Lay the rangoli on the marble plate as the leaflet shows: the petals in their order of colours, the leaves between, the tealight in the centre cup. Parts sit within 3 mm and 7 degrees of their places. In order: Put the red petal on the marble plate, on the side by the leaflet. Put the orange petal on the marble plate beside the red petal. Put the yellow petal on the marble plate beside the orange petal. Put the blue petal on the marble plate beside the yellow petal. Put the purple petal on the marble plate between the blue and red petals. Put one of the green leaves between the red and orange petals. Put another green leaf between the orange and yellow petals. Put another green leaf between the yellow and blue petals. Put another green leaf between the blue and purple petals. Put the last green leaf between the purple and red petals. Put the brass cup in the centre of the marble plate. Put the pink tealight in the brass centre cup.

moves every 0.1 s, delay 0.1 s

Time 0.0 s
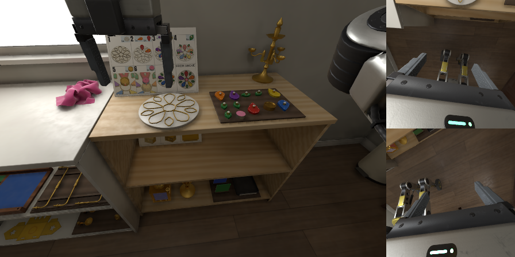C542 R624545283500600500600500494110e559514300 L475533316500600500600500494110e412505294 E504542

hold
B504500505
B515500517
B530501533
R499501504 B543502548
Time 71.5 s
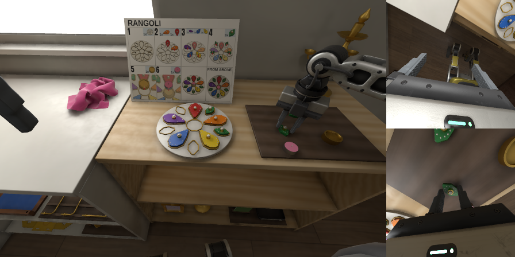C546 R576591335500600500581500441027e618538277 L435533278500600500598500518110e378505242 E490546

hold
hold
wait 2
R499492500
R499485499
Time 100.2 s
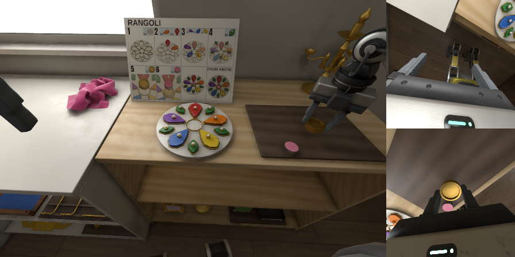C546 R584580330501600500581500441048e621533271 L435533278500600500598500518110e378504242 E490546

R440498510500500501500
R439500508
R438500508
R437501507
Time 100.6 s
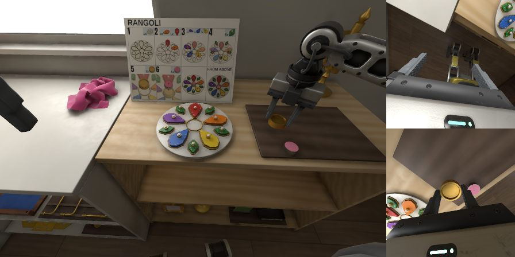C546 R561580333500600500581500441048e613536285 L435533278500600500598500518110e378504242 E490546

R438501508
R439500508
R440500508
R441500508
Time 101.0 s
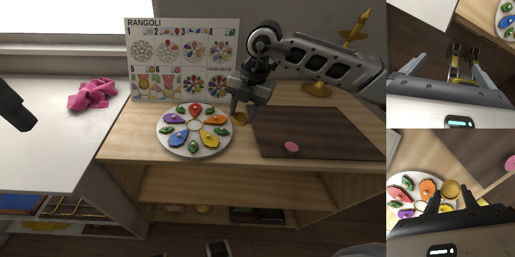C546 R530580337500600499581499441048e589539305 L435533278500600500598500518110e378504242 E490546

R443502508
R448505507
R460508505
R474510504
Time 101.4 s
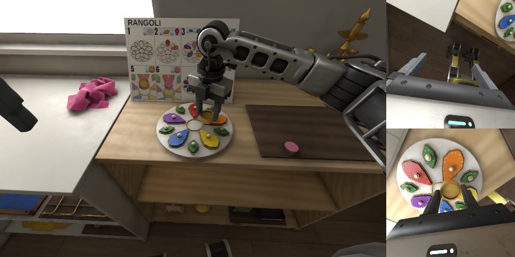C546 R506582340500600500581499441048e569539312 L435533278500600500598500518110e378504242 E490546

R488511503
R496510502
R499507501
R500503500
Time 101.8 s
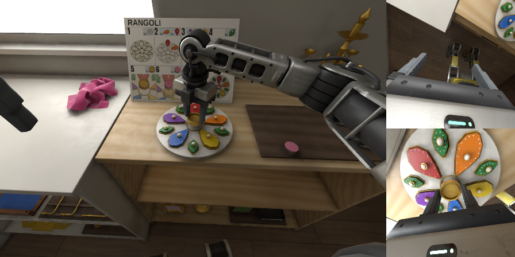C546 R501586341500600500581500441048e566541313 L435533278500600500598500518110e378504242 E490546

R500502500
hold
R500501501
R500501500
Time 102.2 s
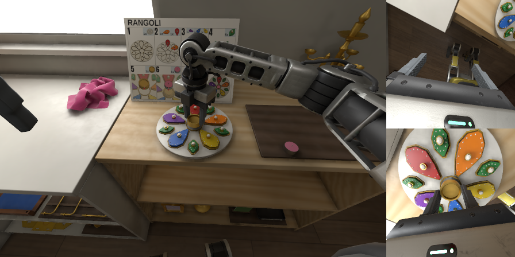C546 R501587341500600500581500441048e566541312 L435533278500600500598500518110e378504242 E490546

R500501500
hold
hold
hold
R500503500
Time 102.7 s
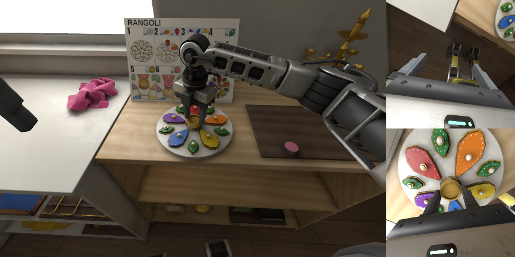C546 R501588341500600500581500441048e566541312 L435533278500600500598500518110e378504242 E490546

R501505500
R501506500
R500505499500500500520
R500503499
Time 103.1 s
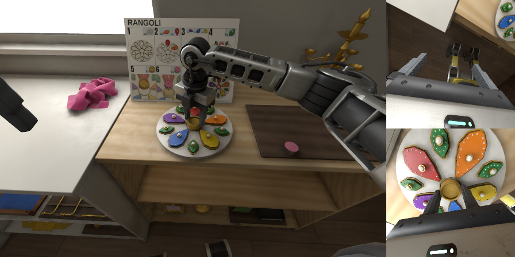C546 R501590341500600500581500441050e566542312 L435533278500600500598500518110e378504242 E490546

R500501500
hold
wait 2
R500498500
R500494500
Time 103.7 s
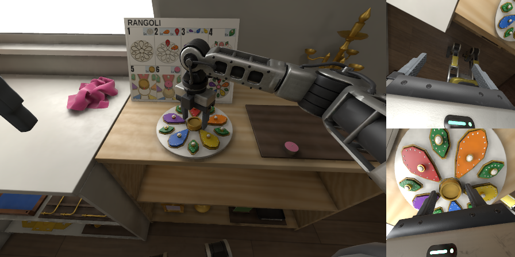C546 R501590341500600500581500441068e567543312 L435533278500600500598500518110e378504242 E490546

R502487499
R505481498
R515480496
R528484491500500500495
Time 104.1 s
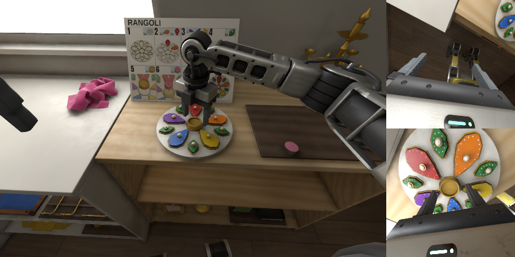C546 R502585341500600500581500441068e567540312 L435533278500600500598500518110e378504242 E490546

R542490486
R553496482500500500493
R559500479
R561502478
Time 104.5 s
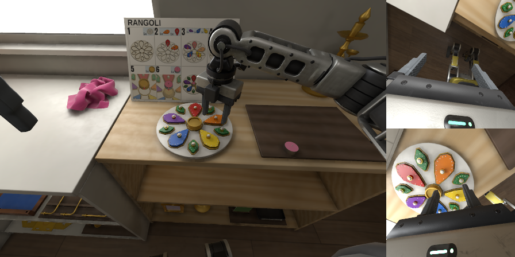C546 R523580334499600501581501441056e591539304 L435533278500600500598500518110e378504242 E490546

R561503478
R561505477
R561508477
R559510478
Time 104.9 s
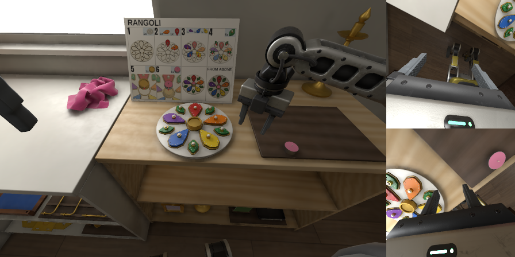C546 R546581325499600501581501441056e608538290 L435533278500600500598500518110e378504242 E490546

R551509482
R541507486
R526505491
R513503496
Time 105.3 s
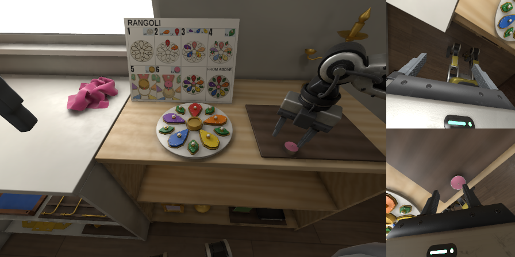C546 R569585317499600501581501441056e622534269 L435533278500600500598500518110e378504242 E490546

hold
R501500500
hold
R500500500
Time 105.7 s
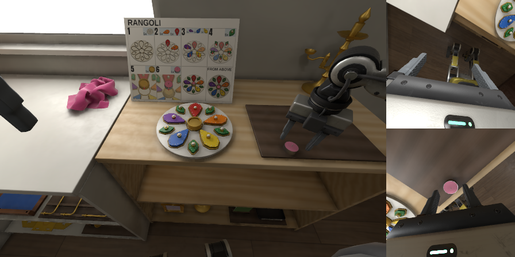C546 R572586316500600500581501441056e624533265 L435533278500600500598500518110e378504242 E490546

R500501500
R500504500
R499507500
R499510500
R500511500
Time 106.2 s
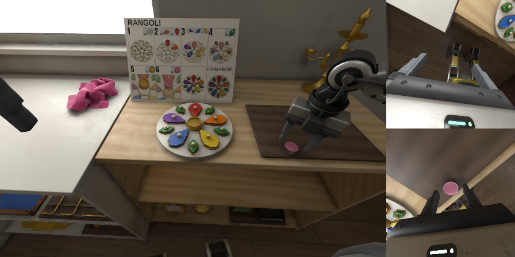C546 R572588316500600500581500441056e624533265 L435533278500600500598500518110e378504242 E490546

R500509500
R500506500
hold
hold
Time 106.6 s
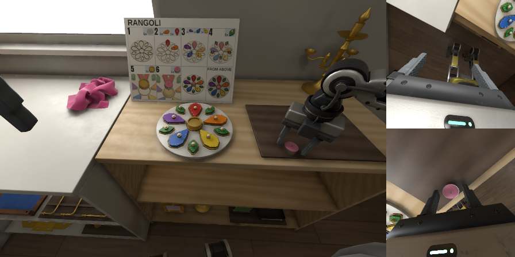C546 R572591316500600500581500441056e624534265 L435533278500600500598500518110e378504242 E490546

R500500500500500500476
hold
hold
hold
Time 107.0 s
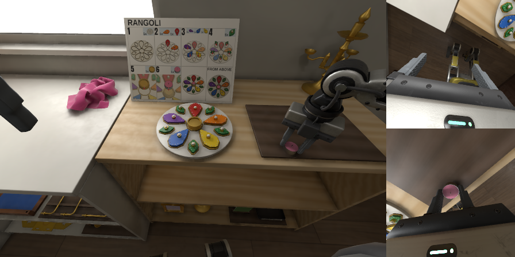C546 R572592316500600500581500441037e624534265 L435533278500600500598500518110e378504242 E490546

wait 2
R500493500
R500486500
R500484500
R501485500
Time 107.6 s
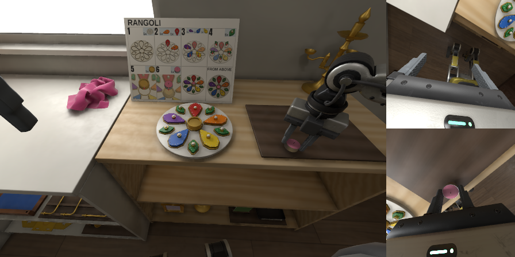C546 R572588316500600500581500441037e624534265 L435533278500600500598500518110e378504242 E490546

R501490500
hold
hold
hold
R496500501
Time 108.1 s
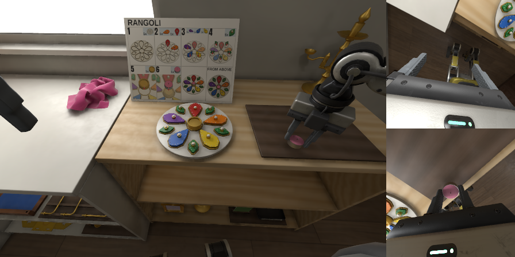C546 R572584316500600500581500441037e624533265 L435533278500600500598500518110e378504242 E490546

R491498503
R478496508e490503523
R464494512e482506536
R451493517e473508547
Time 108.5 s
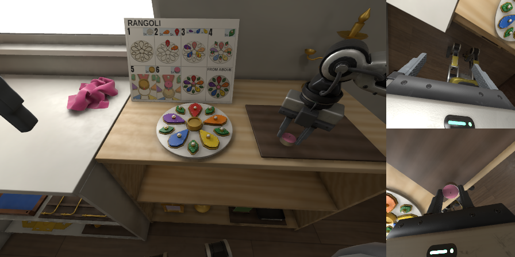C546 R563583319500600500581500441037e619535275 L435533278500600500598500518110e378504242 E490546

R443494521
R439496524
R438499524
R439501522
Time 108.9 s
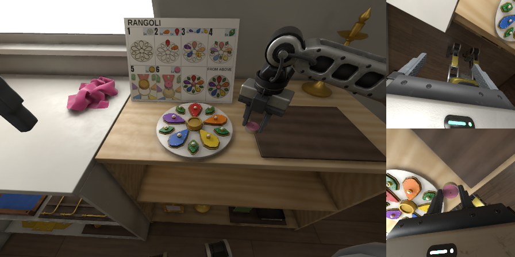C546 R540581328500600500581500441037e606538293 L435533278500600500598500518110e378504242 E490546

R441502521
R442504520
R445506519
R455507516
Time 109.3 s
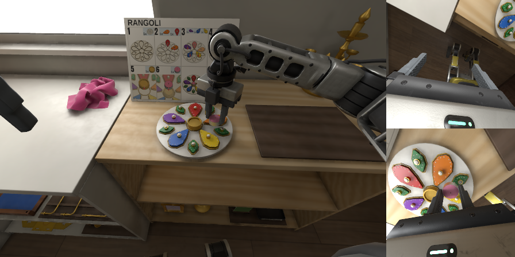C546 R514582337500600499581499441037e582540308 L435533278500600500598500518110e378504242 E490546

R467506511
R482504507
R493502504
R498501501
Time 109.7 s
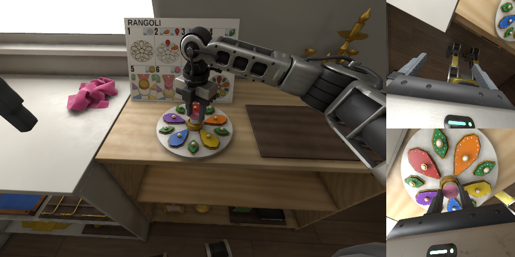C546 R501584341500600500581500441037e567540313 L435533278500600500598500518110e378504242 E490546

R499502500
R500502500
R501502500
hold
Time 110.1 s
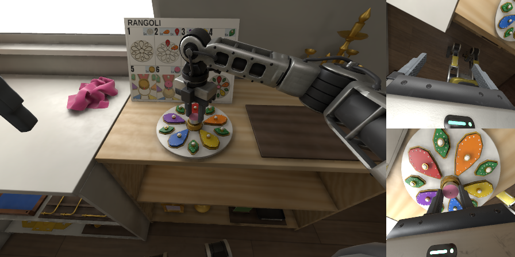C546 R501585341500600500581500441037e566540313 L435533278500600500598500518110e378504242 E490546

hold
hold
R499503500
R499506500
R499508500
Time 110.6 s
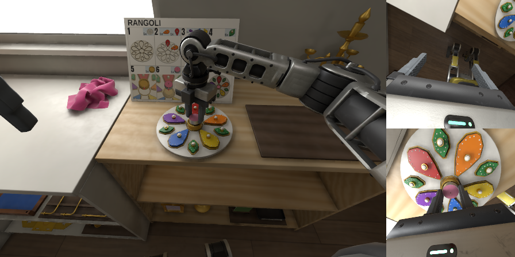C546 R501587341500600500581500441037e566541312 L435533278500600500598500518110e378504242 E490546

R500506500500500500519
R500503500
R500502500
hold
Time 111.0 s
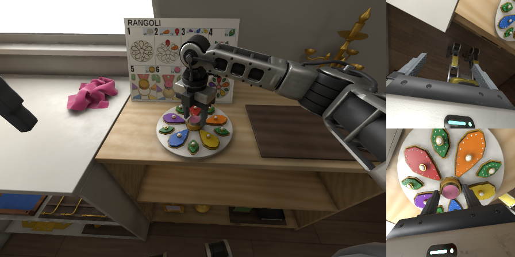C546 R501588341500600500581500441056e566542312 L435533278500600500598500518110e378504242 E490546

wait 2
R500496500
R501491500
R501479498
R503467496500500500506
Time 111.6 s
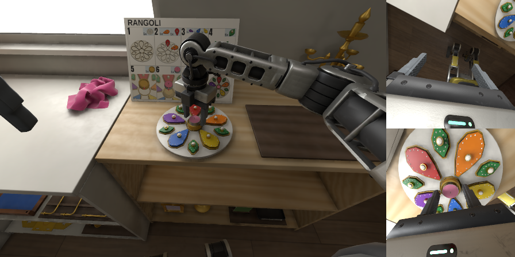C546 R501585341500600500581500441056e567540313 L435533278500600500598500518110e378504242 E490546

R512459490e512472500
R522456483500500500535e525462496 Le500499499
R534457475e537461489
R542462469499500500519e545467482
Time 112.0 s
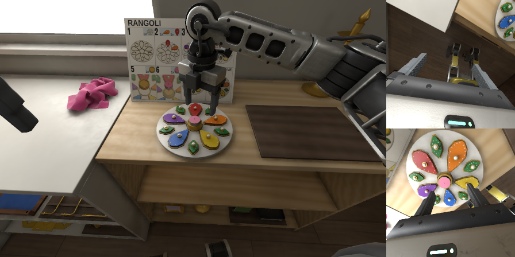C546 R506570337500600501581501441091e573530312 L435533278500600500598500518110e378504242 E490546

R545472466e546480478
R545482465e544488475
R540491469e541490473
R532498475
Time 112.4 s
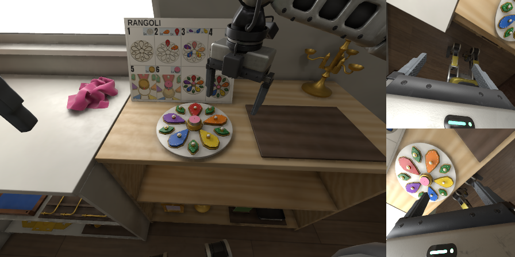C546 R527556321499600501581501441110e597518300 L435533278500600500598500518110e378504242 E490546

R520500484
R510500493
hold
R501500499
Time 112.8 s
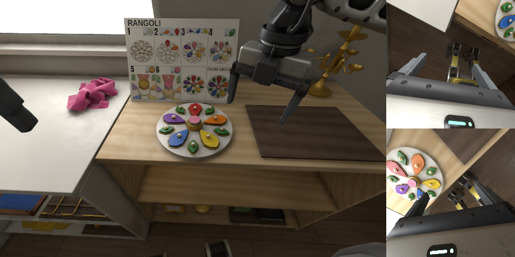C546 R535556315499600500581501441110e602519295 L435533278500600500598500518110e378504242 E490546

hold
hold
hold
hold
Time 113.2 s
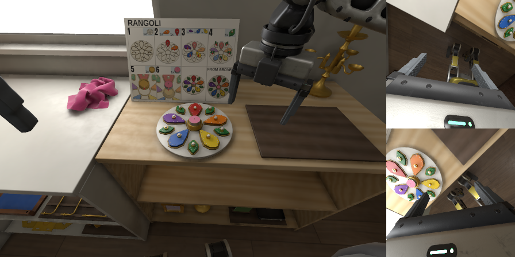C546 R535556315500600500581500441110e602519295 L435533278500600500598500518110e378504242 E490546

hold
hold
hold
hold
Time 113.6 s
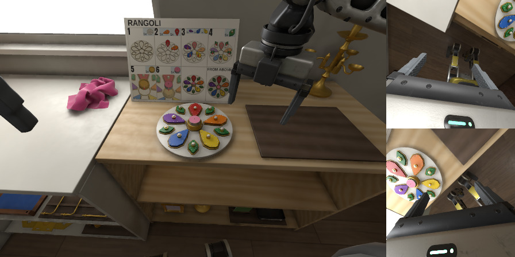C546 R535556315500600500581500441110e602519295 L435533278500600500598500518110e378504242 E490546

done
